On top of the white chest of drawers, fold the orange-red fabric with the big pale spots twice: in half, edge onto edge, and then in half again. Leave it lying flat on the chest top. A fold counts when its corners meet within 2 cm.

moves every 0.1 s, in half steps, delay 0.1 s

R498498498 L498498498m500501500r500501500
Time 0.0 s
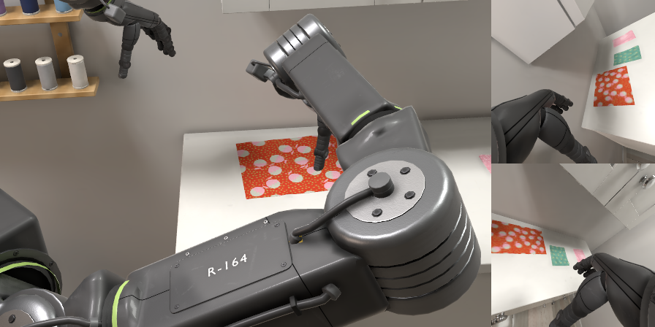C536 R527627430500600500569500573081t513490603i518589604m503590605r489590602l476588586e524582338 L455625492500600500432500427081t513510603i518411604m503410605r489410602l476412586e362583478

L504518499t500494501i500506501m500506500r500506500l500504502
L514546502t500489501i500511501m500512500r500512500l500509504
L530580504t500488501i500513501m500512500r500512500
L542602506t500488500i500511500m500512500r500512500l500505502
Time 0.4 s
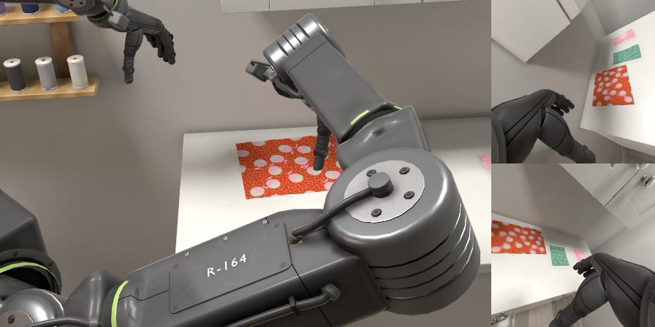C536 R527627430500600500569500573081t513490603i518589604m503590605r489590602l476588586e524582338 L456629492500600500432500427070t513502605i518420606m503419605r490419602l476419589e363584478

L554614506t500489500i500510500m500511500r500511500l501507502e564530520
L562616503t500493500i500502500m500502500r500505500l501507502e576530517
L571612500t501479497i500510499m500506499r500504500l500508501e589532513
L581604498t500499500i500501500m500501500e602538509
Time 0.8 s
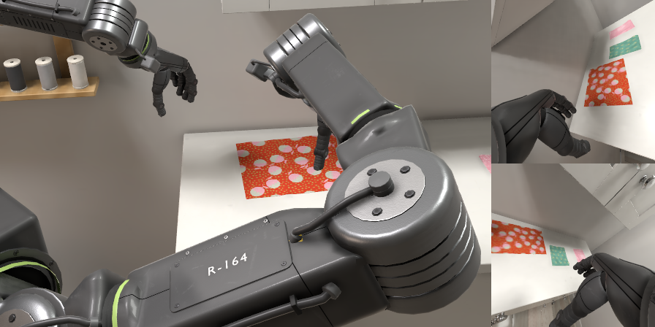C536 R527627430500600500569500573081t513490603i518589604m503590605r489590602l476588586e524582338 L466648494499600499432499427048t513490605i518430606m503429605r490430602l477427591e373588481

L589596497t501485497i500510499m500507499l500502500
L600588495502502498500t499508501i500498500m500501500
L608578492
L615566489
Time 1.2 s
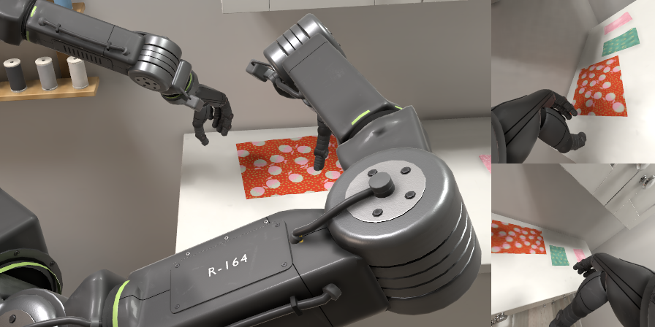C536 R527627430500600500569500573081t513490603i518589604m503590605r489590602l476588586e524582338 L481665493499600500431499427036t513483604i518435605m503434605r490432602l477430591e390595482

L621552488e623548464
L626542484e627546450
L619528485
L603518485
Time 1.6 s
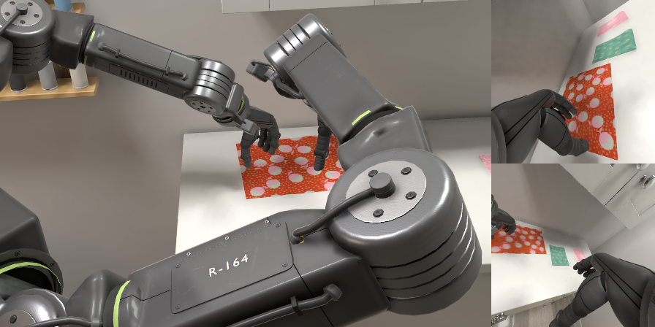C536 R527627430500600500569500573081t513490603i518589604m503590605r489590602l476588586e524582337 L504675491499600500431499428044t512489605i518432605m503433605r490432602l477430591e416605474

L572510489
hold
hold
L500496500
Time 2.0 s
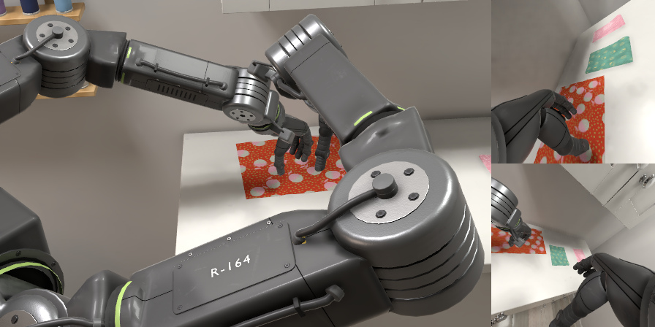C536 R527627430500600500569500573081t513490603i518589604m503590605r489590602l476588586e524582337 L514676490499600500431499428044t512489605i518432605m503433605r490432602l477430591e425609469

hold
hold
R498500500 L500512502
L503536507
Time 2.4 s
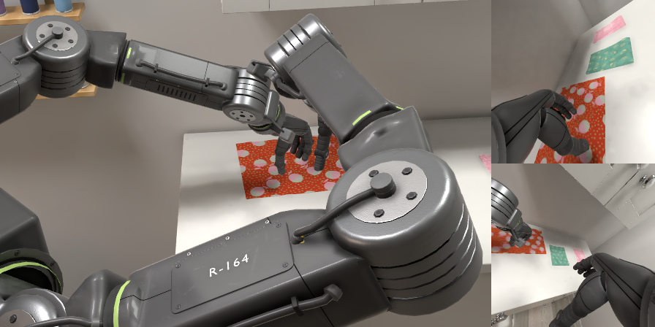C536 R527627430500600500569500573081t513490603i518589604m503590605r489590602l476588586e524582337 L514676490500600500431500428044t512489605i518432605m503433605r490432602l477430591e425609468

L505550507
L503550505
L500536502
L496526499
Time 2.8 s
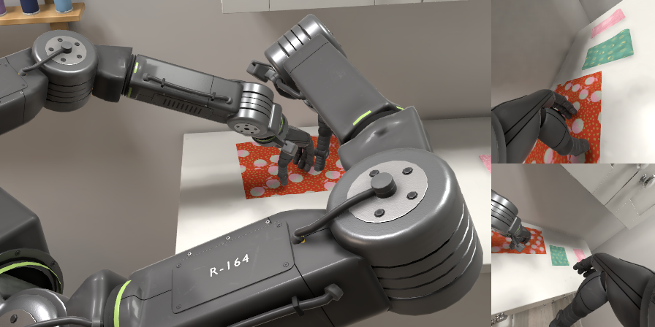C536 R527628430500600500569500573081t513490603i518589604m503590605r489590602l476588586e524582338 L515685491500600500431500428044t512489605i518432605m503433605r490432602l477430591e427616467

L496516497
hold
Lt501500500
hold
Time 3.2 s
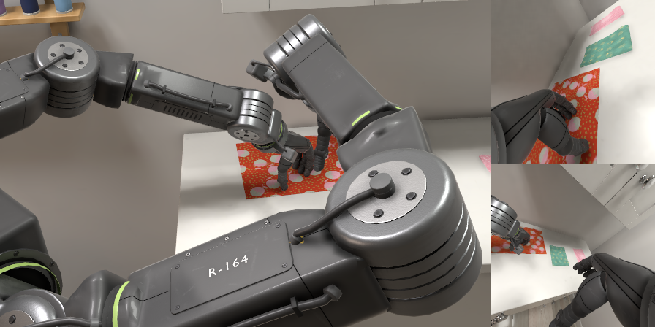C536 R527627430500600500569500573081t513490603i518589604m503590605r489590602l476588586e524582337 L515686491500600500431500428044t512489605i518432605m503433605r490432602l477430591e427617466

hold
L488504488500508500500
L475504476500516500500e479484519
L463504462500524500500i500501500
L456504455500528500500t501502500
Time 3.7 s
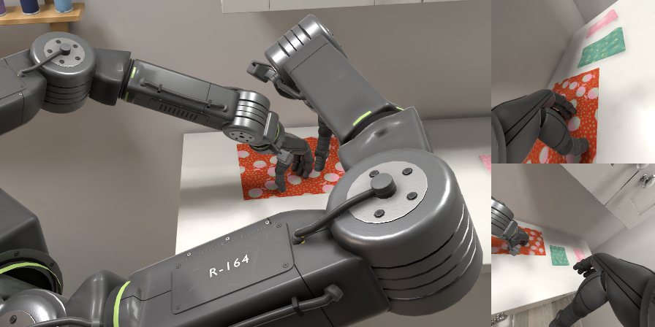C536 R527628430500600500569500573081t513490603i518589604m503590605r489590602l476588586e524582338 L513686489500600500427500431043t512488604i518432605m503433605r490432602l477430591e426616468

L453504451500532500500
L453504449498532500500t501503500
L453504449498534500500
L453504449498532500500t501503500e458484522
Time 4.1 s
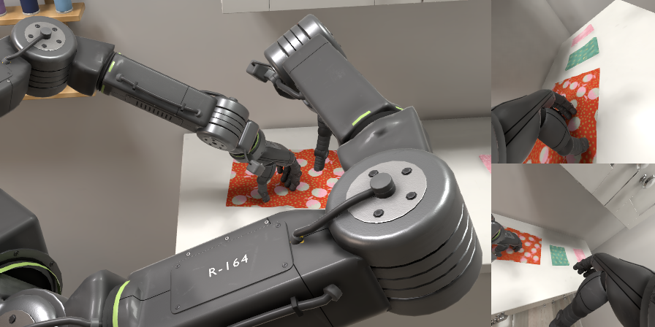C536 R527627430500600500569500573081t513490603i518589604m503590605r489590602l476588586e524582338 L505686480500600501415501448043t513488604i518432605m503433605r490432602l477430591e416611475

L451504448500534502500
L451504448500532502500
L451504448500532502500t500503501
L451504448498532500500
